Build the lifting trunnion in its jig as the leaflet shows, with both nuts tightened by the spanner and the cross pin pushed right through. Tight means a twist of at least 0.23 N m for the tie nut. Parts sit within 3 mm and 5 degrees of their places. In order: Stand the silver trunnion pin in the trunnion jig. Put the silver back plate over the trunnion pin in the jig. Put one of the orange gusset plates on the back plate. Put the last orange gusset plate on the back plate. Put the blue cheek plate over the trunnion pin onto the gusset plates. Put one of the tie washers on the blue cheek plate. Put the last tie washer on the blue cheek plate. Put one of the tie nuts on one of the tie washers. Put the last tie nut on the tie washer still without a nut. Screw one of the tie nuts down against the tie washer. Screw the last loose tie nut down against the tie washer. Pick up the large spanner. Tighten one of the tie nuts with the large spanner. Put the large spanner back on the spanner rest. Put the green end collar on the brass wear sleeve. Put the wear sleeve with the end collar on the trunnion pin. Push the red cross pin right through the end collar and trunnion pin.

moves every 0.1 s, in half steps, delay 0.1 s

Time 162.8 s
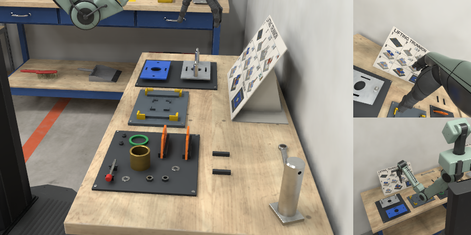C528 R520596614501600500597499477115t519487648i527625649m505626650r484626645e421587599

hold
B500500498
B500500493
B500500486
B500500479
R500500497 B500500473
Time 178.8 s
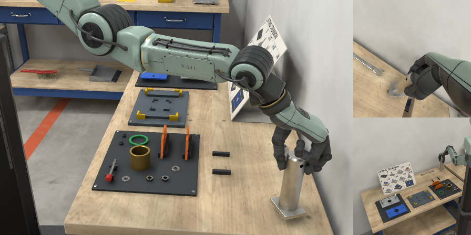C528 R568627436501600500600499494035t519527649i531581650m508581650r487550568e460565471

R501488498
hold
R497490503
R492486522
R489482542500502500500
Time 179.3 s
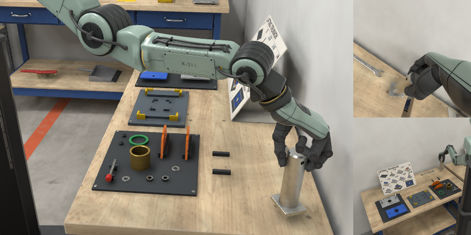C528 R568626436501600500600499494035t519527649i531581650m507581650r487552568e460567472

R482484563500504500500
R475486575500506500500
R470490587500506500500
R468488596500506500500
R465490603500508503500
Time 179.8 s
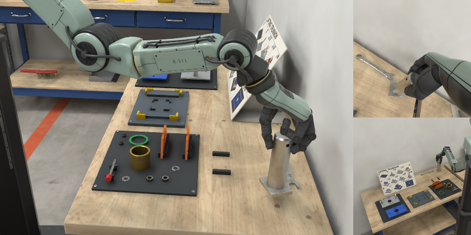C528 R562625456502600500599498489035t519527649i532581650m507581650r487552568e450583486

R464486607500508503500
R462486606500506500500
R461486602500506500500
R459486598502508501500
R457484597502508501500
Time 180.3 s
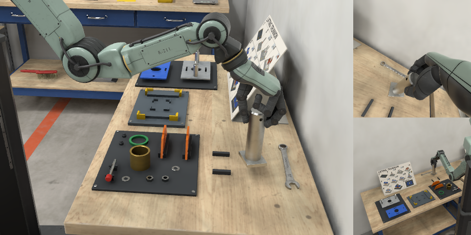C528 R551623485502600500598498482035t519527649i532581650m507581650r487552568e439595501

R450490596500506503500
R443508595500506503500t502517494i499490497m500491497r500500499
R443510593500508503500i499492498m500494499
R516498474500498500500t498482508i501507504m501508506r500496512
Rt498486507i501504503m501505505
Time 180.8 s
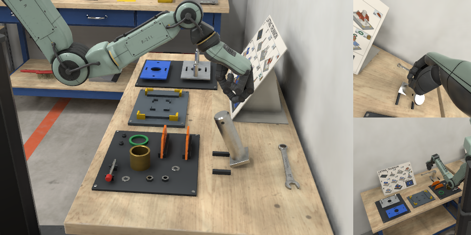C528 R539621509503600499597497476000t521555642i530567647m507564645r487551568e432600509

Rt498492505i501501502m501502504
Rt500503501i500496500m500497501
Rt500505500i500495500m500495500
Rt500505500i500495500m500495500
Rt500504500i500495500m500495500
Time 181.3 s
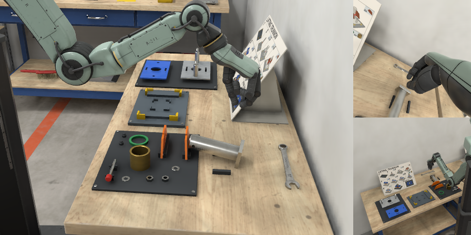C528 R544620500503600500597497478000t519547649i531567650m508566650r487548580e434598507

R501502496500498500500t500496500i500503500m500504500
R497502497499492502500t500491500i500508500m500509500
R489502501496486502500t500488500i500511500m500512500
R482506503493476499500t500488500i500511500m500511500
R477510502490470500500t500489500i500511500m500511500
